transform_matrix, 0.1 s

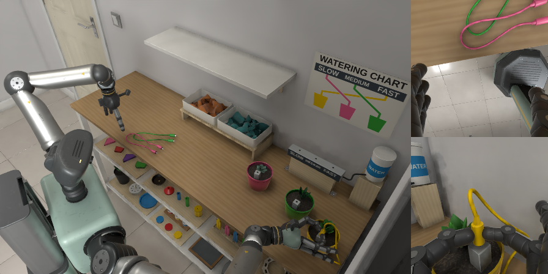R 707 -476 123, 87 -49 -2, -49 -87 0, 7, tips 0 -15 129, 23 78 145, 0 10 131, -23 86 142. L 326 454 168, 0 0 -100, 0 -100 0, 126, tips 0 76 145, 23 -74 147, 0 -74 147, -23 -74 147. Base. Camera 86 -764 1107, 38 63 -68, 85 -53 -3
right matrix: 0.013 -0.493 0.870 0.707 -0.009 -0.870 -0.493 -0.476 1.000 -0.002 -0.015 0.123; gripper: 0.007; thumb: 0.000 -0.015 0.129; index: 0.023 0.078 0.145; middle: 0.000 0.010 0.131; ring: -0.023 0.086 0.142
left matrix: 1.000 0.000 -0.002 0.326 0.000 -1.000 -0.002 0.454 -0.002 0.002 -1.000 0.168; gripper: 0.126; thumb: 0.000 0.076 0.145; index: 0.023 -0.074 0.147; middle: 0.000 -0.074 0.147; ring: -0.023 -0.074 0.147
base: 0.000 0.000 0.000

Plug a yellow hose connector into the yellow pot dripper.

right matrix: 0.017 -0.492 0.870 0.707 -0.008 -0.870 -0.492 -0.476 1.000 0.001 -0.019 0.119; gripper: 0.000; thumb: 0.000 -0.002 0.121; index: 0.023 0.077 0.145; middle: 0.000 -0.010 0.117; ring: -0.023 0.088 0.140
left matrix: 1.000 0.000 -0.003 0.327 0.000 -1.000 -0.002 0.454 -0.003 0.002 -1.000 0.168
